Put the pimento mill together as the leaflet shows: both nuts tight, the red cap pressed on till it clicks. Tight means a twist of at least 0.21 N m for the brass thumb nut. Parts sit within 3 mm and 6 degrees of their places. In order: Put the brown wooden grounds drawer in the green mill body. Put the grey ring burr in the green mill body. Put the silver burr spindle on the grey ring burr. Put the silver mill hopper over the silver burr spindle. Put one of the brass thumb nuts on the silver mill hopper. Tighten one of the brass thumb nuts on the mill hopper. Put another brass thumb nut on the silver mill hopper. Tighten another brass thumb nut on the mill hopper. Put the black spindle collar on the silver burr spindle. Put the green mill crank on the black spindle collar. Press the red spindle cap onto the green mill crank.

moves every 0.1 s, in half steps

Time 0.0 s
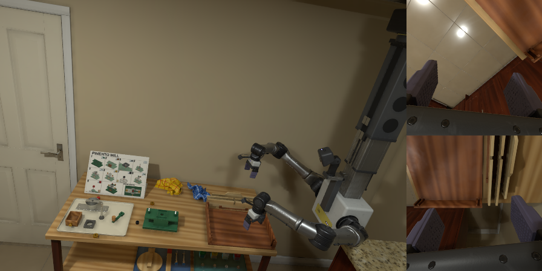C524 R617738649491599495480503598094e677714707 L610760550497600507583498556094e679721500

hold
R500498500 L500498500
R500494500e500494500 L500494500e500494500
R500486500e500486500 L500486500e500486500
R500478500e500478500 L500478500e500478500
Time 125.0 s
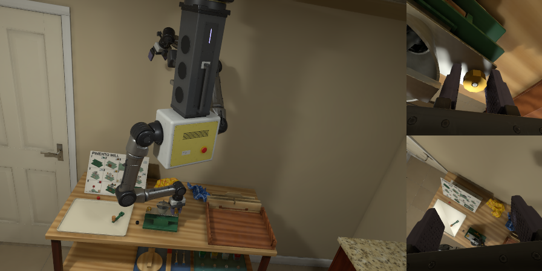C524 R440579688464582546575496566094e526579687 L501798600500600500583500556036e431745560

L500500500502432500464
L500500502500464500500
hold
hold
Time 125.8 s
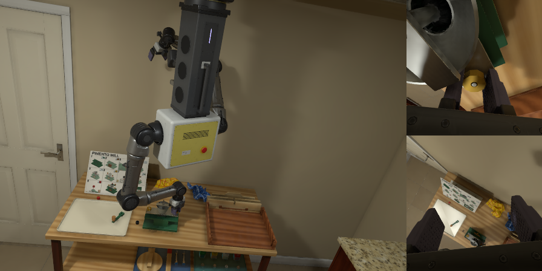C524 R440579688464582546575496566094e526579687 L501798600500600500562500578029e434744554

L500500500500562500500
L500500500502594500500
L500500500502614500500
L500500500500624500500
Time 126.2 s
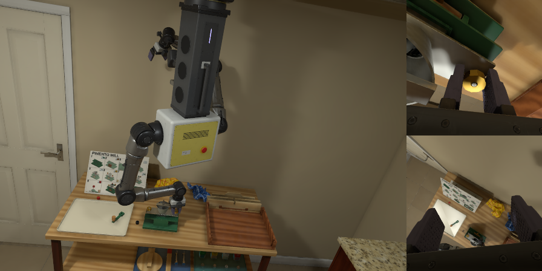C524 R440579688464582546575496566094e526579687 L501798600500600500596500529029e428744566

L500500500500626500500
L498500500500626500500e474484595
L498500500500626500500
L498500500500626500500
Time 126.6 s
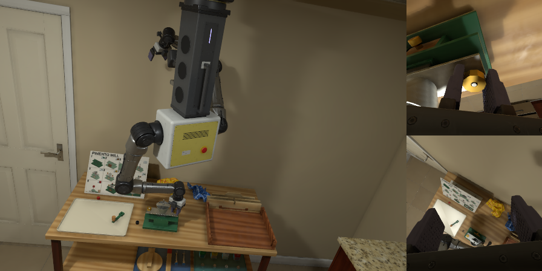C524 R440579688465582546575496566094e526579687 L502798600500600500582500443029e422741586

L498500500500620502500
L498500500500596502500
L496500499500568500514
L496500499500536500507e501490525
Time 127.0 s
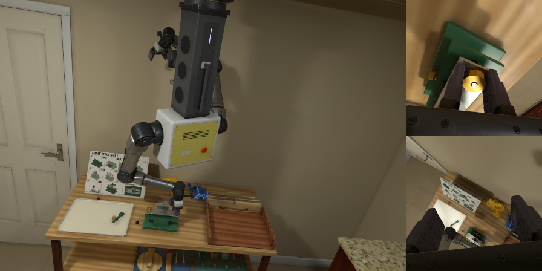C524 R440579688465582546575496566094e526579687 L502798600500600500527500404029e421736603

hold
hold
L502498500502494500500
L504500501500470500500
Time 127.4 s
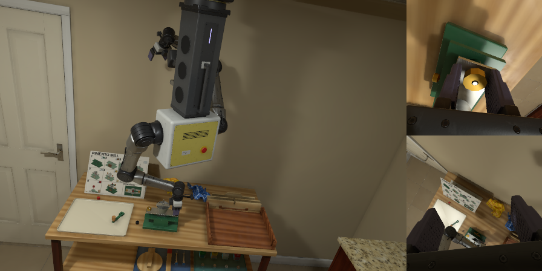C524 R440579688464582546575496566094e526579687 L501798600500600500522500402036e421735604

L502500498500438500500
L500500500500406500500
L502498498500386500500e502528401
L500500500500376500500
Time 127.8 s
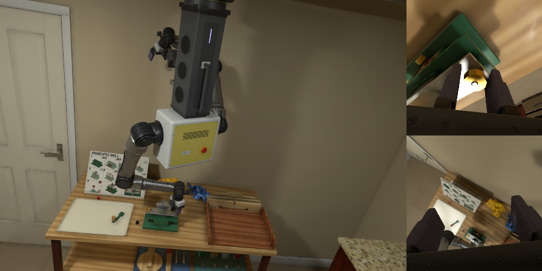C524 R440578688464582546575496566094e526579687 L501798600500600500573500432036e421740590

L500502500502374500500
L500502502502374500500
L500500500500374500500
L500500500500374500500
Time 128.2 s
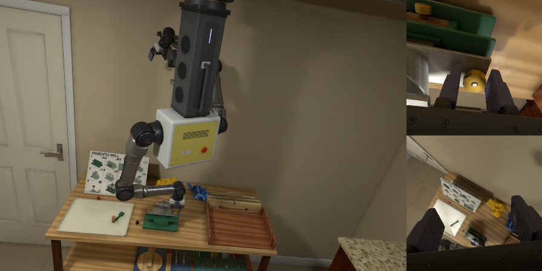C524 R440579688464582546575496566094e526579687 L501798600500600499599500516036e426744569

L502500500502380500500
L502500500502404500500
L500500500502432500500
L500500502502464500500e520500469
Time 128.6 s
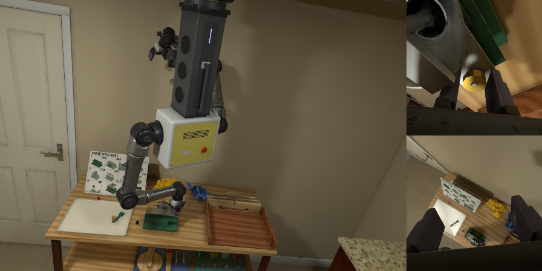C524 R440579688464582546575496566094e526579687 L501798600500600500566500575036e433744555

L500500500500488500500
hold
hold
L500500498500500500464
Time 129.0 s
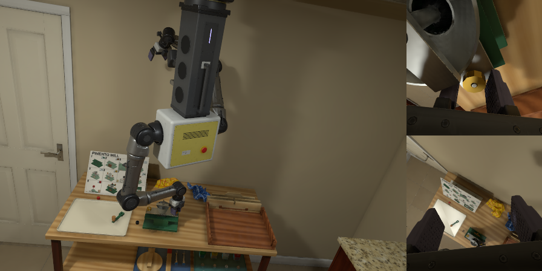C524 R440579688464582546575496566094e526579687 L501798600500600500561500579036e435744554

hold
hold
hold
hold
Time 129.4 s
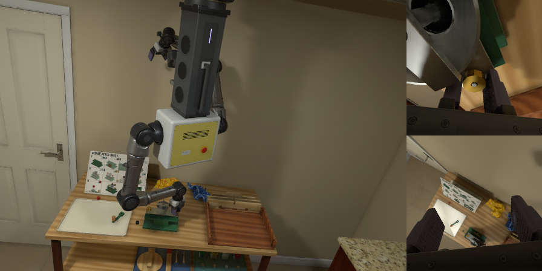C524 R440579688464582546575496566094e526579687 L501798600500600500561500579029e435744553

L500500500
L500500500500506500500
L500500500500532500500
L500500500500562500500
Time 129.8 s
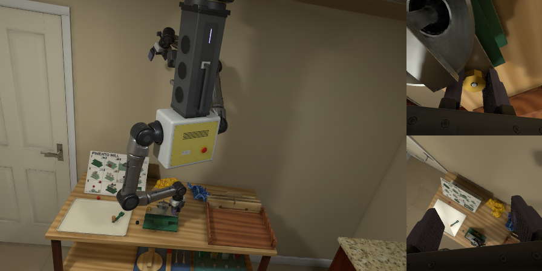C524 R440579688464582546575496566094e526579687 L501798600500600500568500574029e434744555

L500500500500594500500
L500500500500614500500
L500500500500624500500
L500500500500626500500
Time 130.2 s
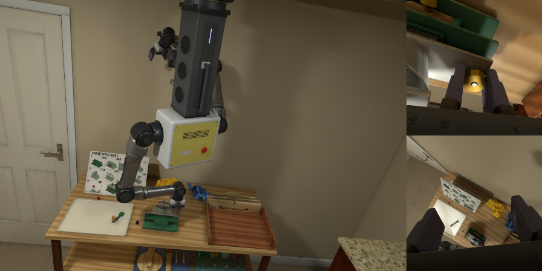C524 R440579688464582546575496566094e526579687 L501798600500600500600500507027e426744571

L500500500500626500500
L498500500500626500500e482478596
L498500500500626500500
L498500500500620500500
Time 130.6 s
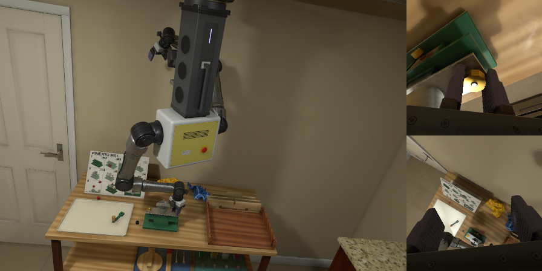C524 R440579688464582546575496566094e526578687 L501798600500600500568500426027e421739591

L498500500500596500500
L498500500500568500514
L498500500502536502509
L498500500502514500500
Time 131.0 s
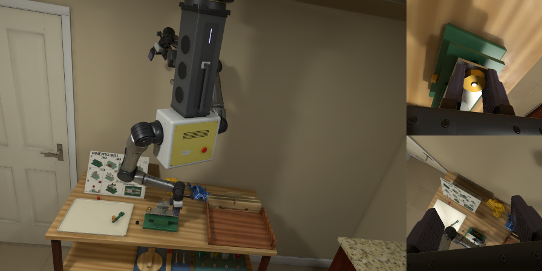C524 R440579688465582546575496566094e526578687 L502798600500600500522500402027e422735604

L498500500500502500500
hold
hold
L502500500500494500500
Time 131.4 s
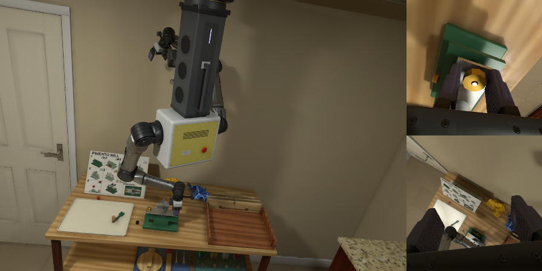C524 R440579688464582546575496566094e526578687 L501798600500600500521500402036e421735605

L500500500500468500500
L500500500500436500500e495522442
L500500498500406500500
L502500498500386500500
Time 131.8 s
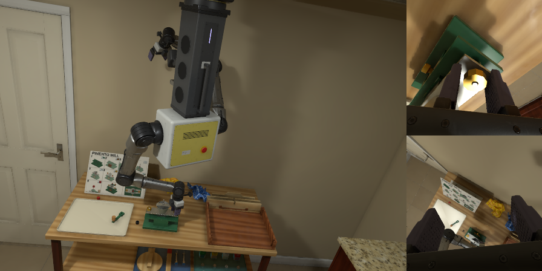C524 R440579688464582546575496566094e526579687 L501798600500600500557500418036e421739595

L500500500502376500500
L500500500502374500500e518524393
L500500500502374500500
L500500500500374500500
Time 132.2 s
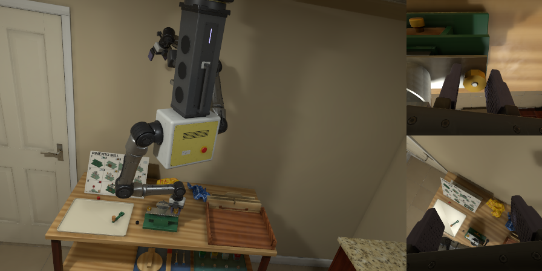C524 R440579688464582546575496566094e526579687 L501798600500600500600500493036e425743574

L500500502500376500500
L502500500500380500500
L502500498502402500500
L500500500502432500464
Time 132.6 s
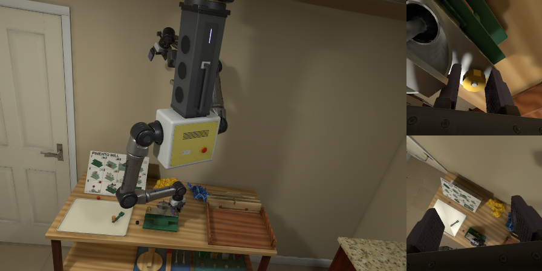C524 R440579688464582546575496566094e526579687 L501798600500600500573500568036e433745557

L498500502502464500500
hold
hold
hold
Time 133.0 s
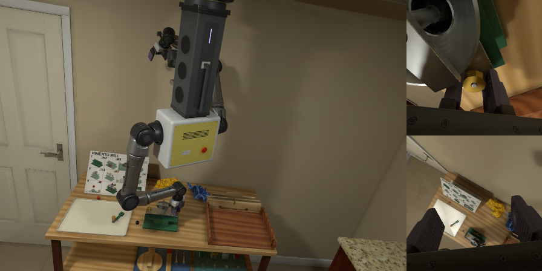C524 R440579688464582546575496566094e526579687 L501798600500600501561500579027e434744554

hold
L500500498500506500500
L500500498500532500500
L500500498500564500500
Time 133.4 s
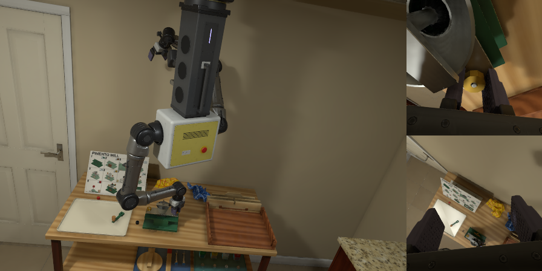C524 R440579688464582546575496566094e526579687 L501798600500600501568500574027e433744556

L500500498500594500500
L500500498500614502500
L500500498500624502500e465492587
L500500498500626502500
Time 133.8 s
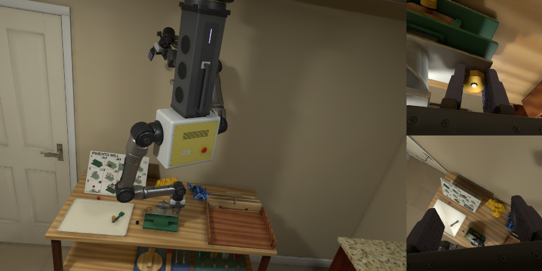C524 R440578688464582546575496566094e526579687 L501798601500600501600500507027e426744571

L498500498500624502500
L498500498500626502500
L498500498500626502500
L496500497500620502500e496472595
